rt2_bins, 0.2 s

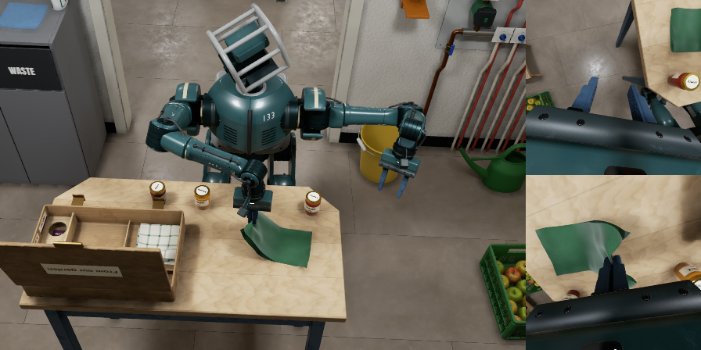R 457 20 124, 2 0 -100, -10 -100 0, 3. L 369 440 181, 34 -16 -93, -43 -90 0, 50. Base. Camera 1552 27 1586, -66 1 -75, -2 100 3

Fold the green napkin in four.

0 131 139 146 128 125 130 255 128 128 128 128 128 128 139 128 128 128
